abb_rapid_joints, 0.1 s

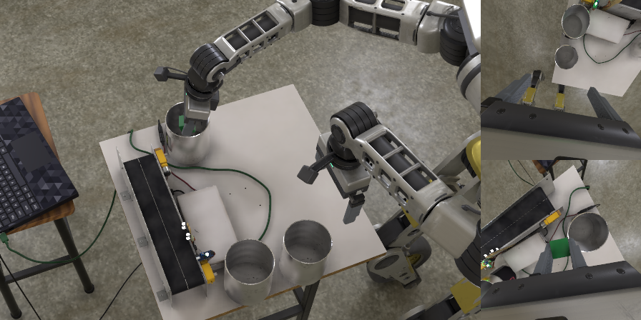R joints 74 52 -76 71 -107 77 -142, 568 -395 193, 22 -7 -97, -34 -94 -1, 29. L joints 114 6 -99 86 -65 86 -102, 401 -46 355, 0 0 -100, 0 -100 0, 110. Torso joints 362. Camera 853 496 1501, -23 -49 -84, -93 38 4
T_ROB_R: MoveAbsJ [74.3,52.5,-75.7,70.6,-107.2,77.4,-141.8], vmax, fine, tool0;
T_ROB_R: g_MoveTo 29.3;
T_ROB_L: MoveAbsJ [114.2,5.6,-98.6,86.3,-65.5,86.0,-102.0], vmax, fine, tool0;
T_ROB_L: g_MoveTo 110.0;
Set_torso [362.1];

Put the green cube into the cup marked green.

T_ROB_R: MoveAbsJ [73.1,54.4,-75.7,69.0,-106.2,77.2,-143.4], vmax, fine, tool0;
T_ROB_R: g_MoveTo 24.5;
